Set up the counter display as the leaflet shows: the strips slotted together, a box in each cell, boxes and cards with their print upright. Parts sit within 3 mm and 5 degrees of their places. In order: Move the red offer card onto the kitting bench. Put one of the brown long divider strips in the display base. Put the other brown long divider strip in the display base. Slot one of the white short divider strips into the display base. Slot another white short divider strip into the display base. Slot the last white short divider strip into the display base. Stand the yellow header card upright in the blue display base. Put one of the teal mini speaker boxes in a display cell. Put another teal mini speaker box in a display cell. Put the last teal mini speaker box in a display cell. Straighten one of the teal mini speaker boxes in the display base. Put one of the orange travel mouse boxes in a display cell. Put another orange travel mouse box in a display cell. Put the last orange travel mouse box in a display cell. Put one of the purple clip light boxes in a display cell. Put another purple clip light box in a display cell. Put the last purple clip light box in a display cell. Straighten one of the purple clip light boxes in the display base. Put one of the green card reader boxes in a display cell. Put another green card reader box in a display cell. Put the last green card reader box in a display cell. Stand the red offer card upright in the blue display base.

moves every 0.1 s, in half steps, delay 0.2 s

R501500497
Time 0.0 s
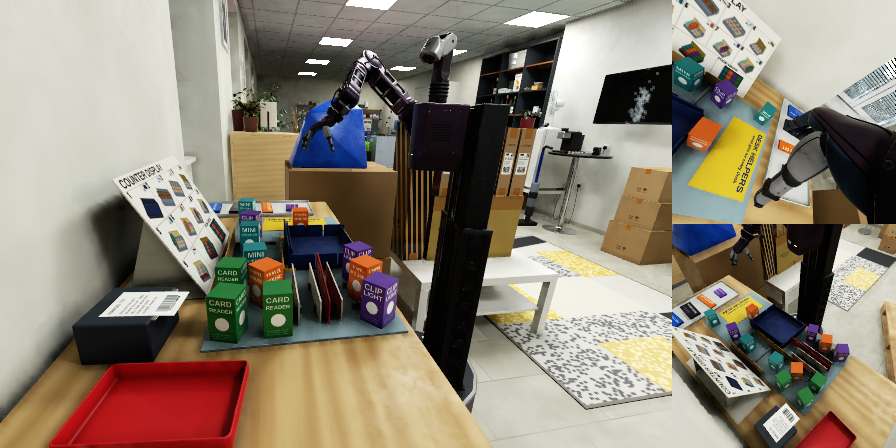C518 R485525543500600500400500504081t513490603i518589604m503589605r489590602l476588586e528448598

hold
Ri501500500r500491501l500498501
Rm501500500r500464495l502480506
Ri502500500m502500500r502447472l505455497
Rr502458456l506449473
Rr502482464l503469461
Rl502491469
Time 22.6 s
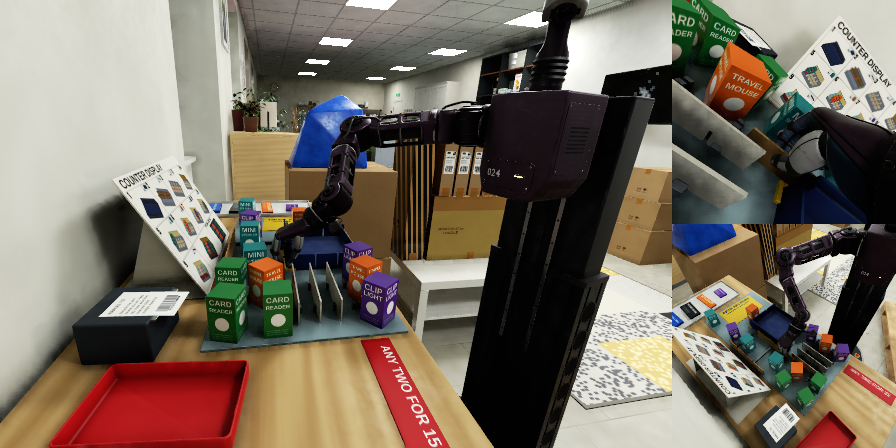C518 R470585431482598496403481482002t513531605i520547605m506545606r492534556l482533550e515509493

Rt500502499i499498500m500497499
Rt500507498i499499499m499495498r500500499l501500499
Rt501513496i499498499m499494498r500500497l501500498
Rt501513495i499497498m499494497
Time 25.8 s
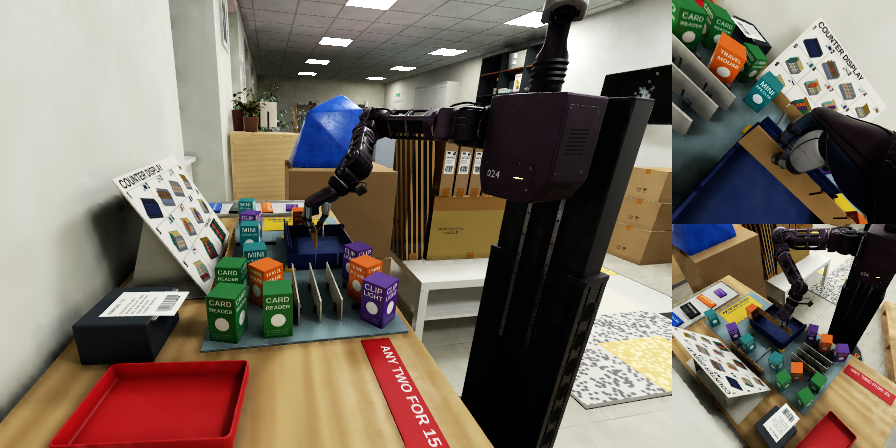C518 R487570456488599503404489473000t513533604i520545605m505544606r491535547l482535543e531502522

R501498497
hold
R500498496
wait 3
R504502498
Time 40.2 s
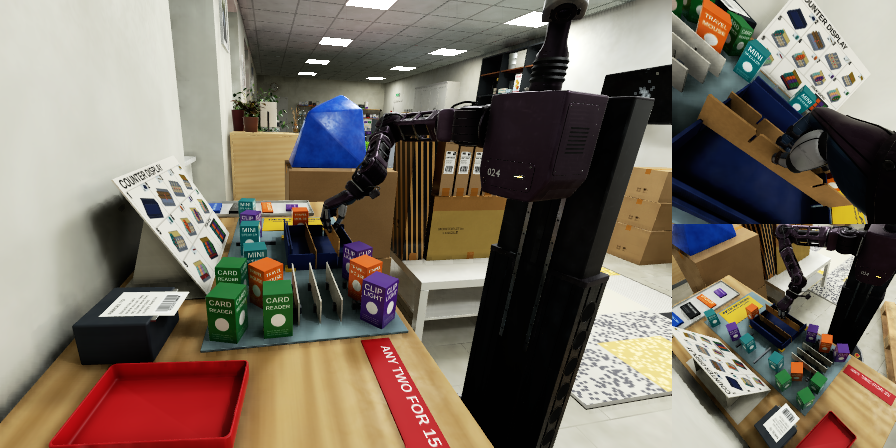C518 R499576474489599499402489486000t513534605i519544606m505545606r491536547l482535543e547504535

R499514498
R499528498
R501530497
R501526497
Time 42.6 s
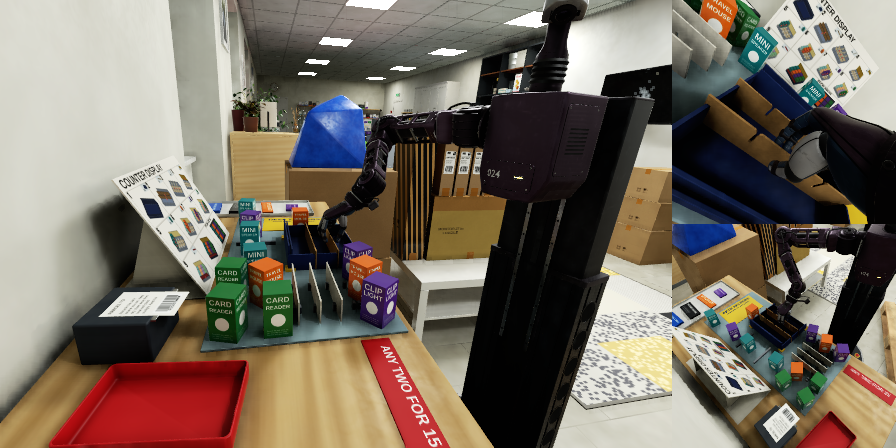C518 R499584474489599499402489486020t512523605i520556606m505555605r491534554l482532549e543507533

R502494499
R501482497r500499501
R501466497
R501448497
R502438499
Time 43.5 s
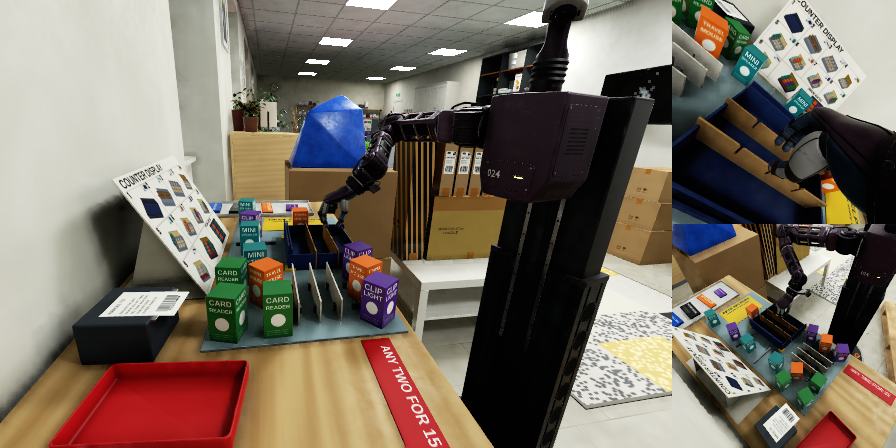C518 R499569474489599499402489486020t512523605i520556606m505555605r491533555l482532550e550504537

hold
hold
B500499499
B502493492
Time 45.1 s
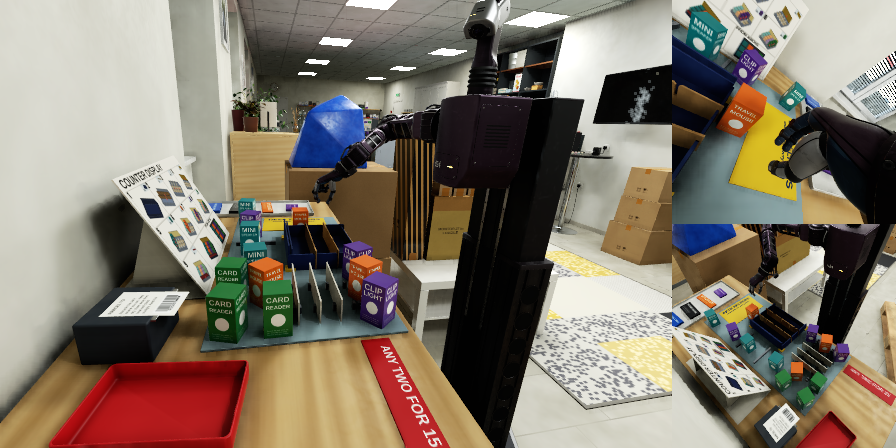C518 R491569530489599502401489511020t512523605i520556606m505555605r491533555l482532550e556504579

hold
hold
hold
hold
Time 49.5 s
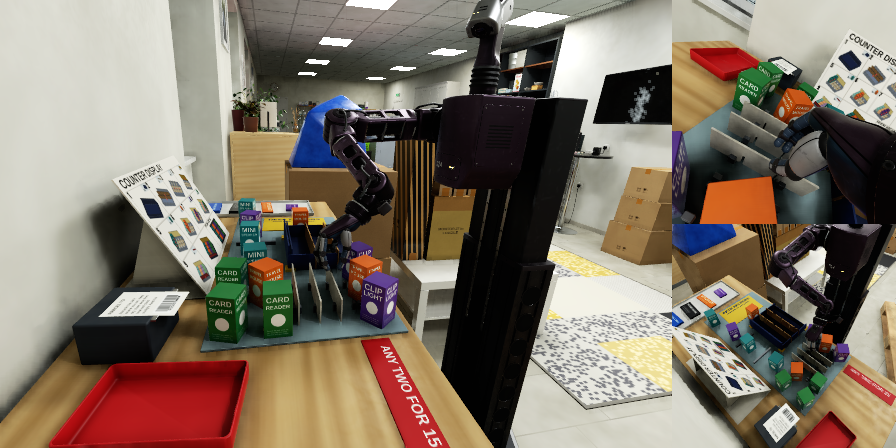C518 R500578412498596474402493483016t513525605i520553606m505554605r491533555l482532550e502506484

R502530499e504518494
R504516498e503512496
Re501502497
hold
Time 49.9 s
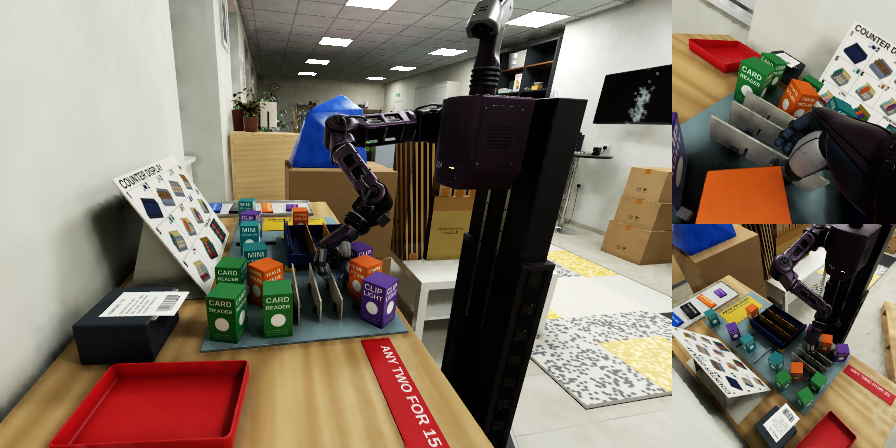C518 R500584412498596474402494483016t513525605i520553606m505554605r491533555l482532550e503510483

Rt500505500i500493500m500495500
hold
Rt500505500i500493499m500495500
Rt500505500i500493499m500495500
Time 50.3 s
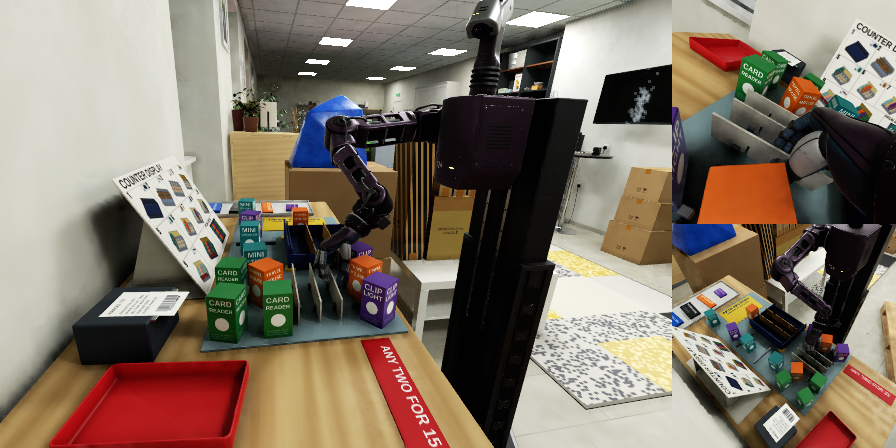C518 R500584412498596474402493483010t513528605i520550606m505551605r491533555l482532550e503510483

Rt500505500m500495500
Rt500502500i500498500m500495500
Rt500503499i499498499m500499499
Rt501508497i498496498m500498498r500501499l500501499
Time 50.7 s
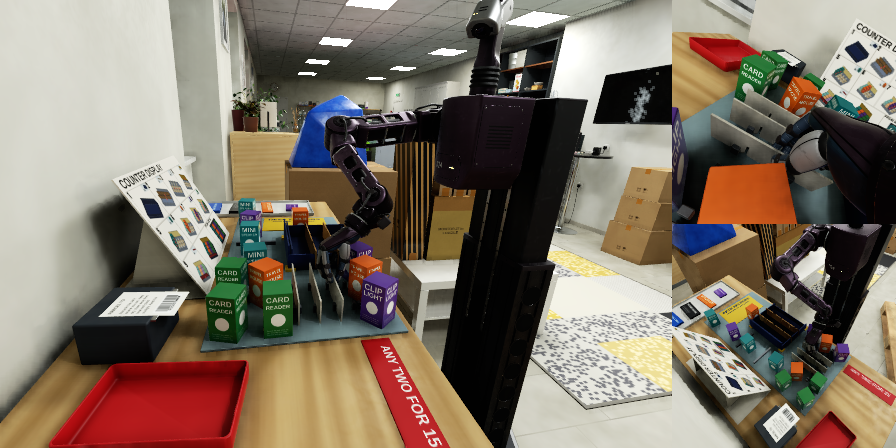C518 R500584412498596474402493483001t513531605i521544606m505545605r491533555l482532550e503510483

Rt501513495i498494497m500497497r500500497l501500498
Rl501500498
Ri498493498m499496498r500500498l501500498
R502496499r500500498l501500498
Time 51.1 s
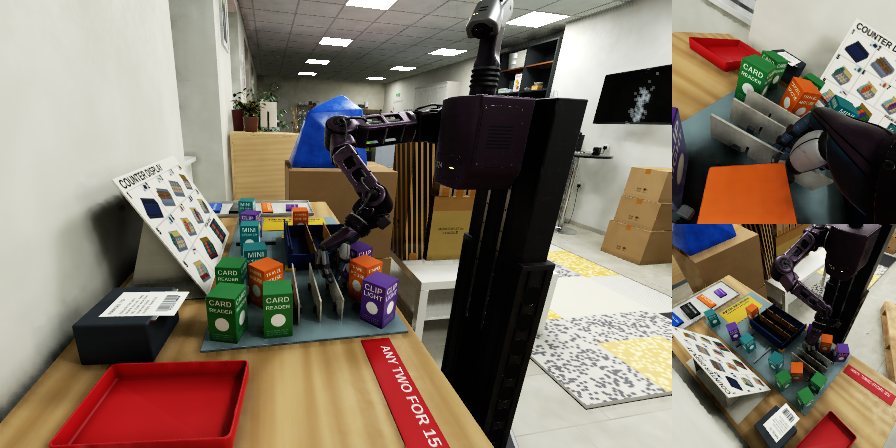C518 R500584412498596474402493483000t513533604i520544605m506545604r491534554l482533548e503510483

R502478499i498492497r500500498
R501454502500498500500r500500498l500500498
R498432514500488500500
R495422527500476500500r500500498l500500498
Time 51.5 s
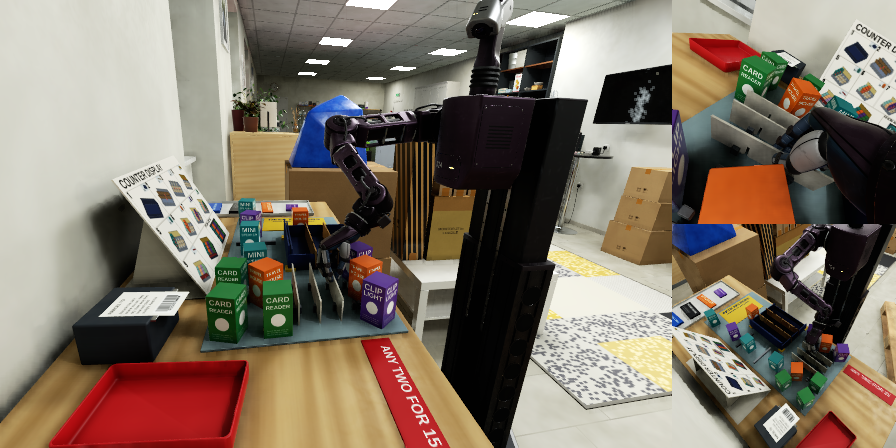C518 R500579412498596474402493482000t512533604i520543606m505545604r492533551l483533546e502507484

R493430537499468498500
R493446541499462498500e491456587
R492454542500460500500i498494498r500501498l500501499e497464589
R492458542500460500500e504460581
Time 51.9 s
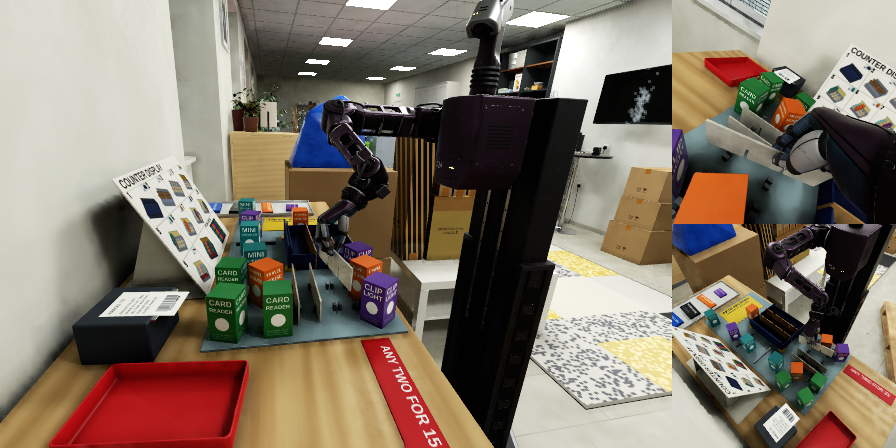C518 R499565419505596474408494462000t512533604i520543605m505545605r492533549l482533544e500495498

R493462541500460500500e509454573
R493464541500462500500e514450564
R493472541500462500500e518450554
R491476540500462500500
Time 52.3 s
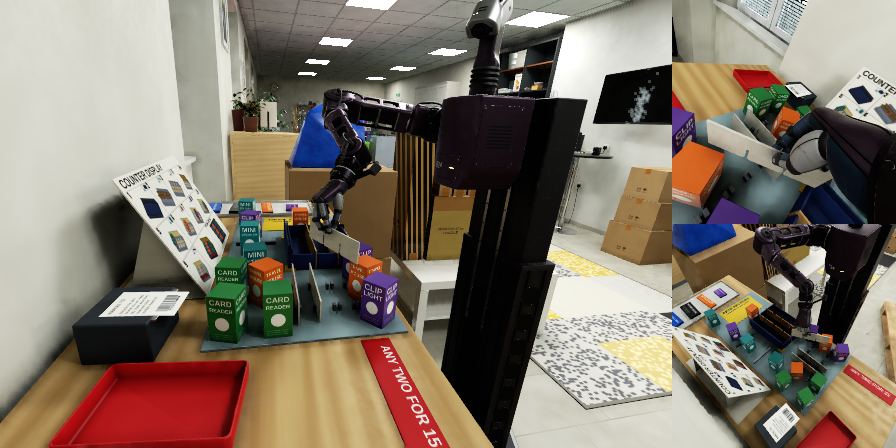C518 R497558427511596476421493440000t512533604i519543606m505545605r492534548l482534543e501486514

R493482539500460500500
R494488538500462500500
R494494532500468500500
R493498526500472500500
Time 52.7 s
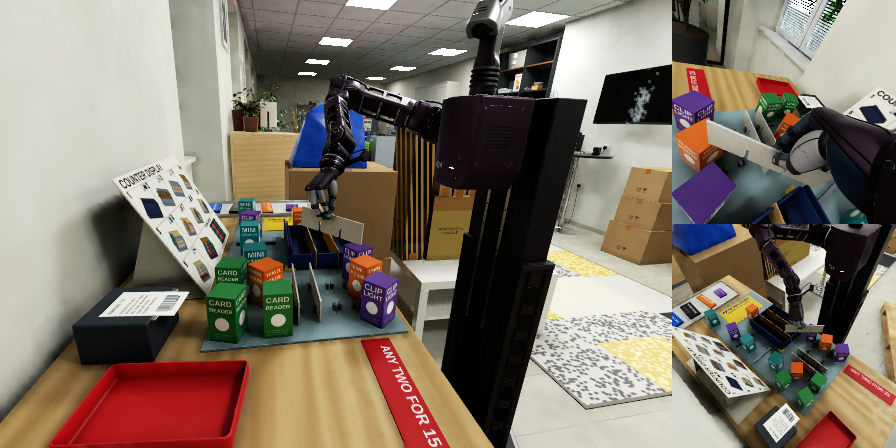C518 R495553438518596480444493418000t512533604i519543606m505545605r492534548l482534543e505475521

R495500522500474500500e512462479
R499502521500478500500e504488500
R500508522502480499500e499508516
R498510523502482499500
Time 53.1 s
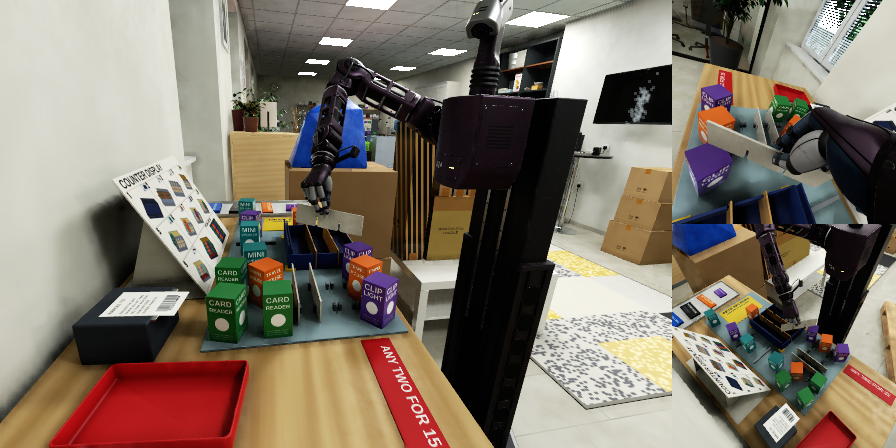C518 R494553442520596482458492409000t512533604i519543606m505545605r492534548l482534543e508468518

R498508519502482499500
R497512521502478499500
R496518529501468502500
R493524537501462502500e491540527
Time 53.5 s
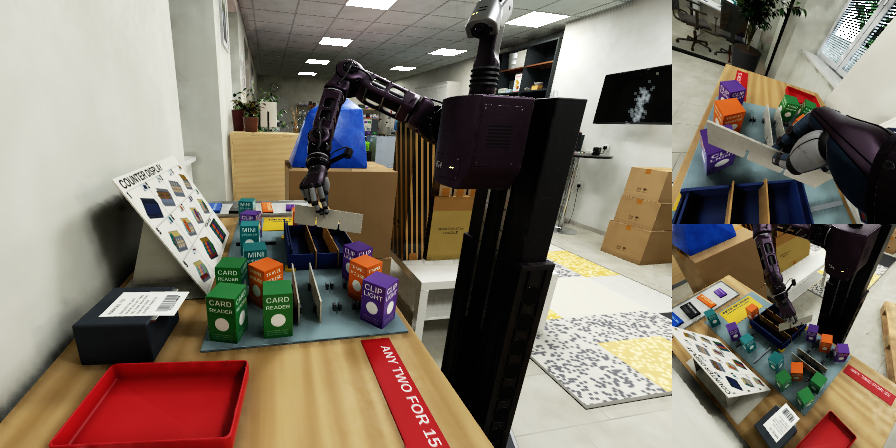C518 R493556448524596487473494404000t512533604i519543606m505545605r492534548l482534543e507470521

R493526539500462500500e489554532
R493528541500464500500e492552529
R494526538500464500500e492550520
R496526529500470500500i499493497m500497499r500501499l500501500e493546512
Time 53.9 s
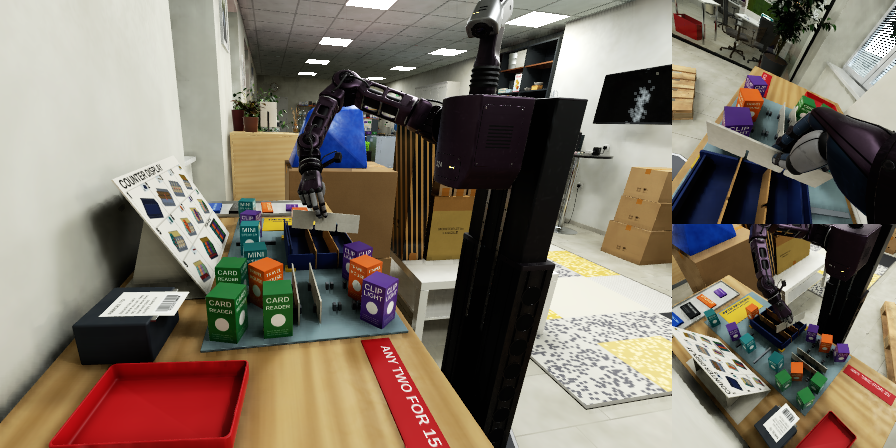C518 R492560456526596493497493400000t512533604i519543606m505545605r492534548l482534543e505480527

R497530517500482500500e494544510
R500526509500490500500e496530506
Re497518504
hold
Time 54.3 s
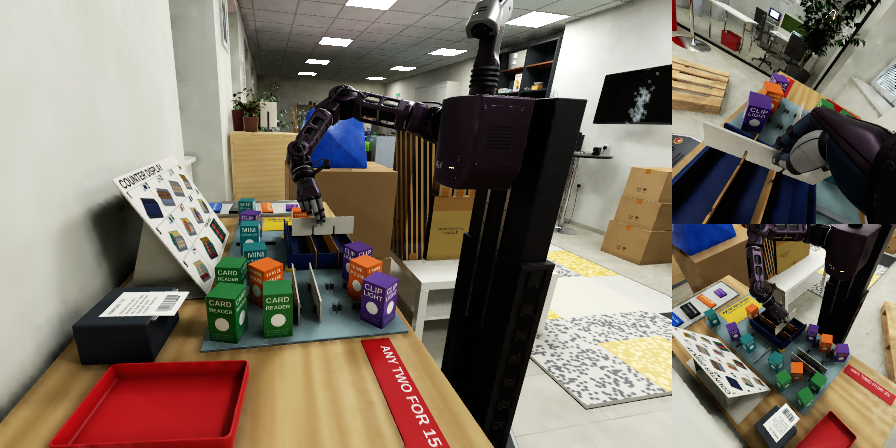C518 R490566462527596497516493402000t512533604i520543605m505546605r492535547l482535543e504489529

hold
hold
hold
hold
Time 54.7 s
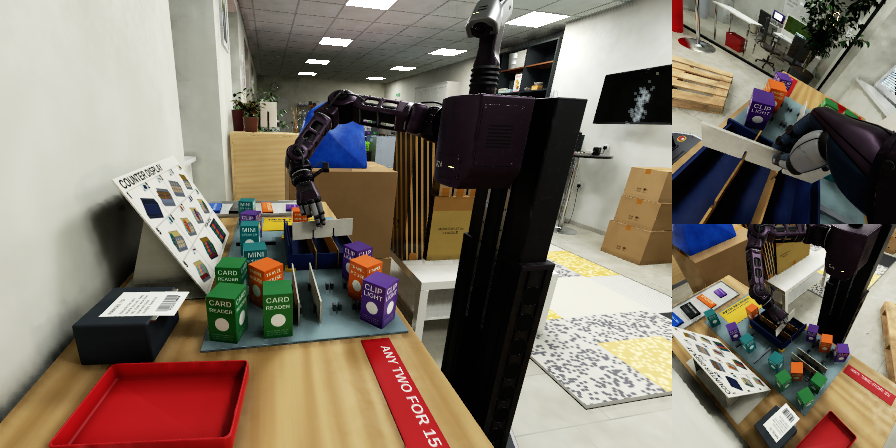C518 R490567462527596498517493402000t512533604i520543605m505546605r492535547l482535543e504489529

R503498496
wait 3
R504498498501506502500
R504498498501512502500
R503500501501516502500e508502521
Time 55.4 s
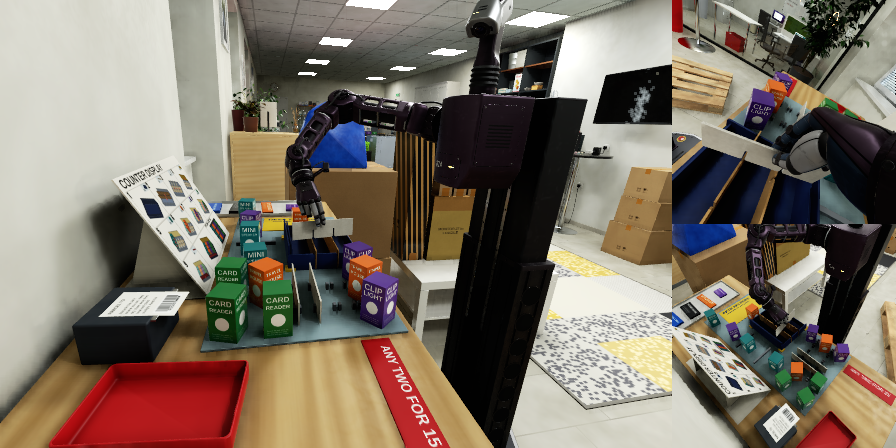C518 R490567462527596497515493401000t512533604i520543605m505546605r492535547l482535543e504489529

R503500501502518499500t502511497m500495498r500501500e508512525
R503498501502516499500
R504498498500510500500
hold
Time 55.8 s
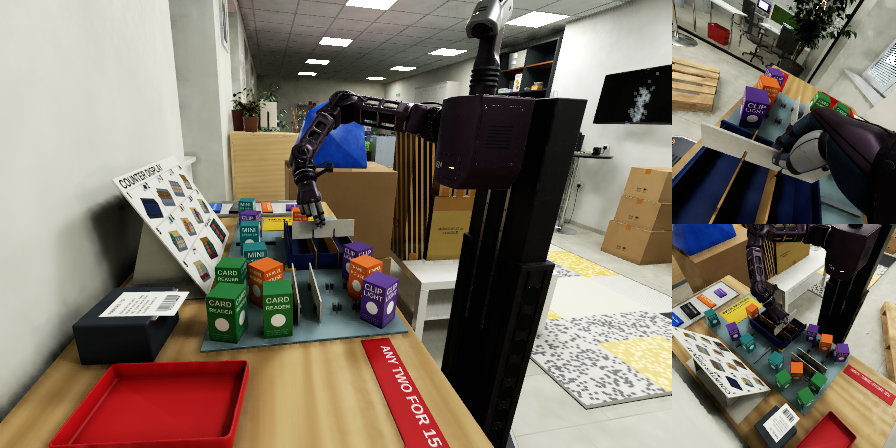C518 R491567462526596495503494400000t512533605i520543605m505546605r492536547l482535543e505489533

R504500498500502500500
hold
R502498499
hold
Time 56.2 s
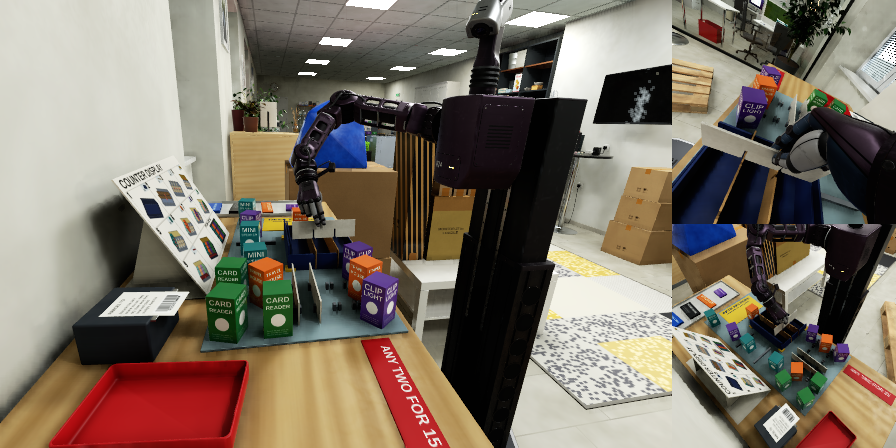C518 R491567462526596494501494400000t512533605i520543605m505546605r492536547l482535543e506489533

R501504497501500502500e500510504
R502508499t503511496
R502512499502500504500
R502512499
R504510498
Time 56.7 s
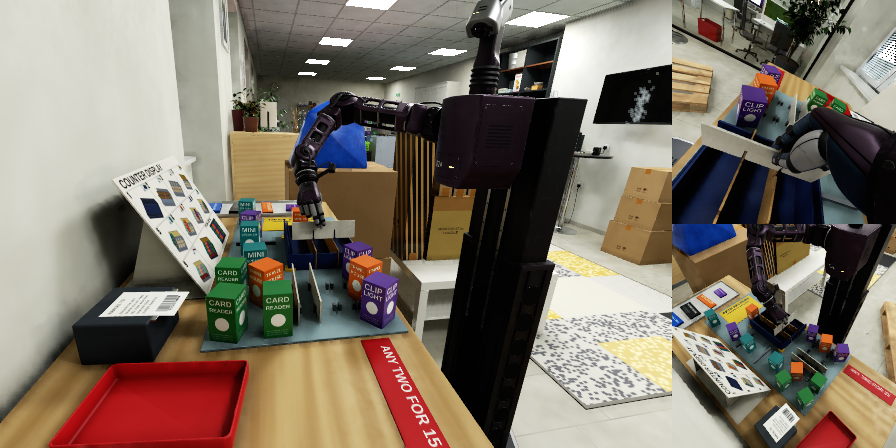C518 R491568462525597495501494400000t512533605i520543605m505546605r492536547l482535543e506491534

R504510498e500516504
R502512499
R502512499
R502510499
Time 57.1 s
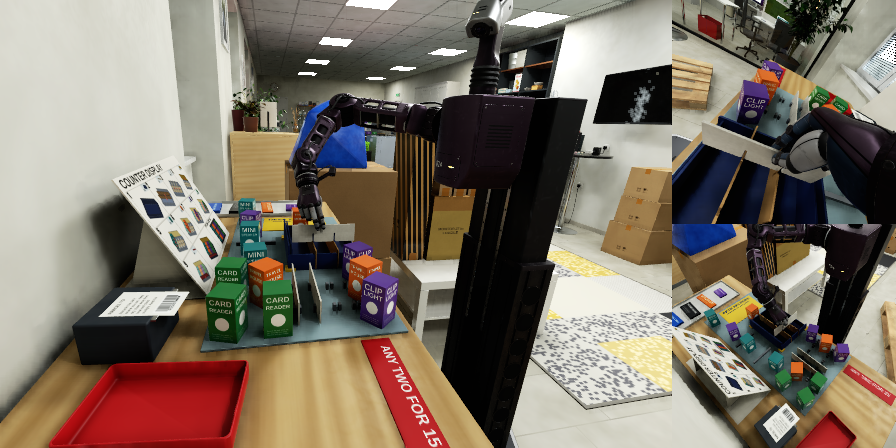C518 R491571462524597495501495400000t512533605i520543605m505546605r492536547l482535543e505493534

R501510497
R501510497
R504510498
hold
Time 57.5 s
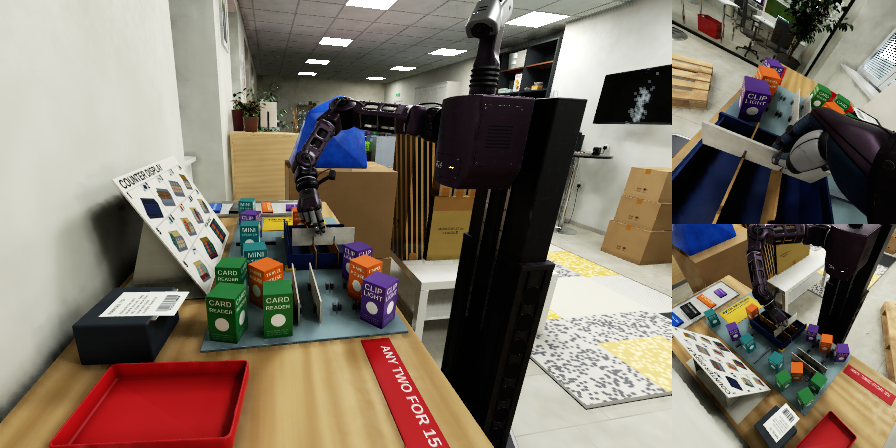C518 R491574462524597495501495400000t512533605i520543605m505546605r492536547l482535543e505495534

hold
hold
R501500497
R501504497
R501510497503498501500
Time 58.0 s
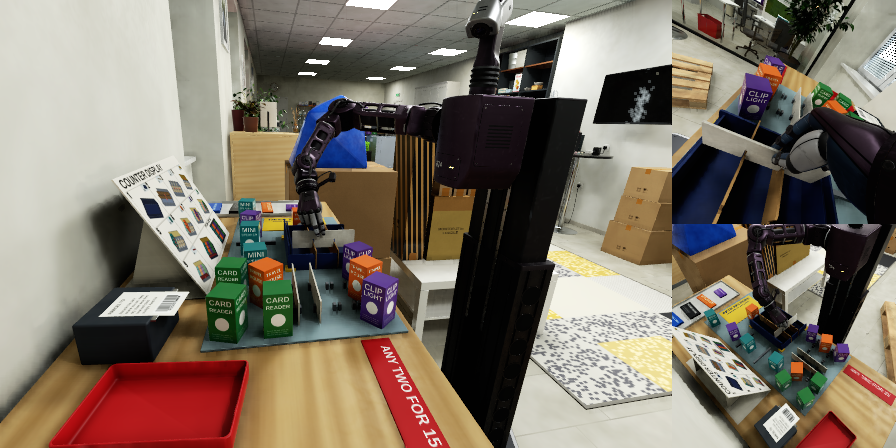C518 R491574462524597495501495400000t512533605i520543605m505546605r492536547l482535543e505496534

R503510496
R504510498
R502512499
R502512499
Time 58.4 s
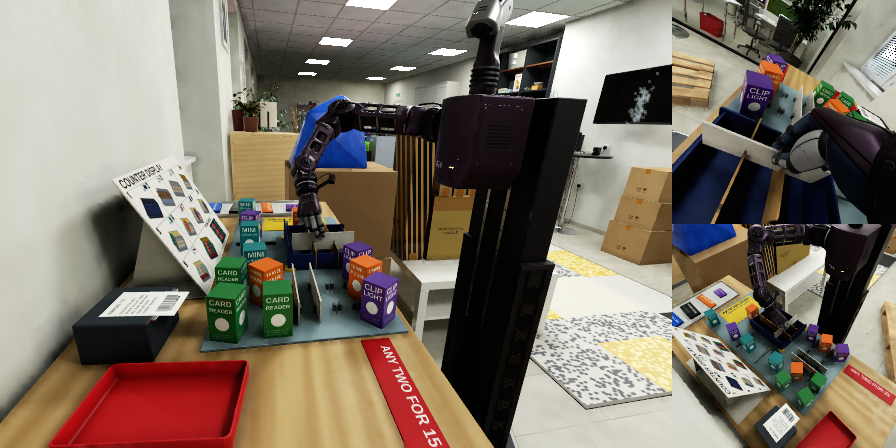C518 R491576462524597496502496400000t512533605i520543605m505546605r492536547l482535543e504497532

R502510499
R502510499
R502510499
R503510496
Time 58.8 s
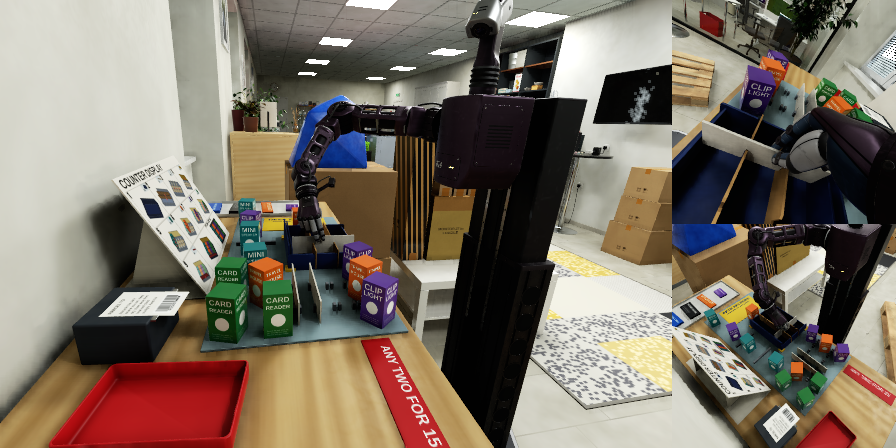C518 R491579462524597496502496400000t512533605i520543605m505546605r492536547l482535543e504499532

R503512496
R502512499
R502510499
hold
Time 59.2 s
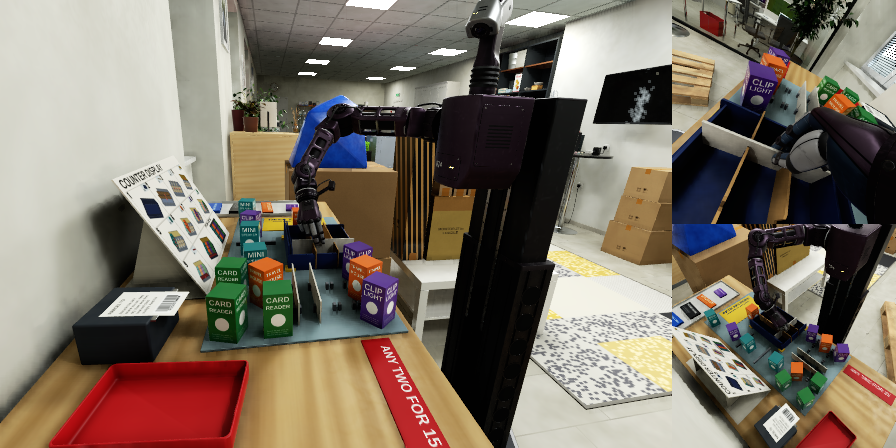C518 R491582462524597496502496400000t512533605i520543605m505546605r492536547l482535543e504501531

hold
hold
Rt502505498i499497499m500497498
Rt499500500i500499500m500499500
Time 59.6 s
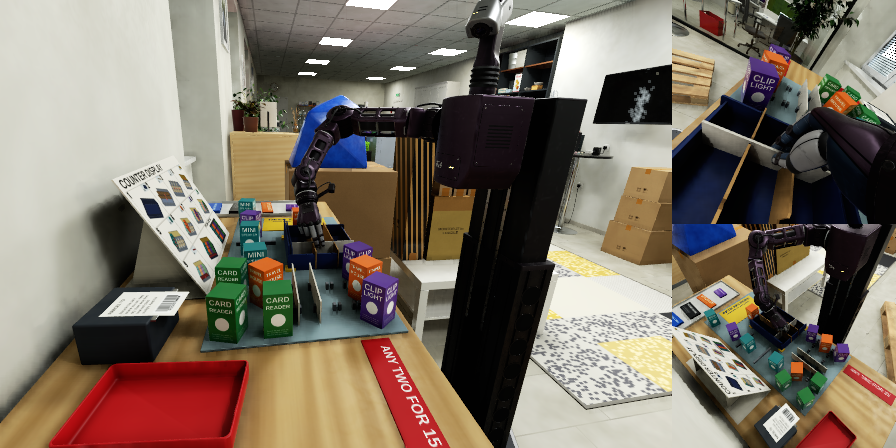C518 R491583462524597496502496400000t512533605i520543605m505546605r492536547l482535543e504501531

Rt500498500i500502500m500502500
Rt500496500i500505500m500505500
Rt501491499i501514500m500511499r500500501l500500501
Ri500512500m500508500r500497503l500499503
